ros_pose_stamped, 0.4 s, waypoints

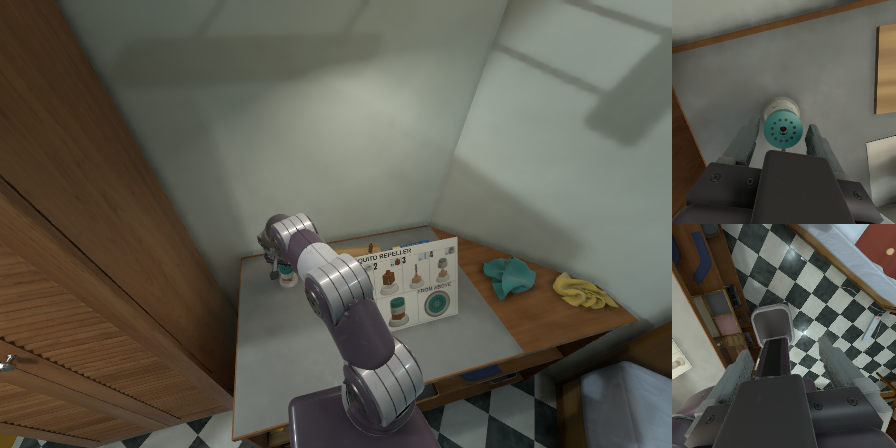R 311 -156 380, 0 0 -100, 0 -100 0, 94. L -103 700 97, 10 22 -97, 92 -39 0, 66. Base. Head 77 43. Camera -43 83 873, 16 71 -68, 98 -22 0
right_pose: {position: {x: 0.3112, y: -0.1555, z: 0.3805}, orientation: {x: 1.000, y: 0.000, z: 0.000, w: 0.001}}
right_gripper: {position: 0.0940}
left_pose: {position: {x: -0.1032, y: 0.7001, z: 0.0967}, orientation: {x: -0.828, y: -0.548, z: -0.102, w: 0.067}}
left_gripper: {position: 0.0659}
base: {forward: 0.0000, left: 0.0000, turn_left: 0.000}
head: {pan: 1.349, tilt: 0.749}

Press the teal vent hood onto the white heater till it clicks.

right_pose: {position: {x: 0.3112, y: -0.1555, z: 0.3804}, orientation: {x: 1.000, y: 0.000, z: 0.000, w: 0.000}}
left_pose: {position: {x: -0.1006, y: 0.6941, z: 0.1330}, orientation: {x: -0.828, y: -0.548, z: -0.102, w: 0.067}}
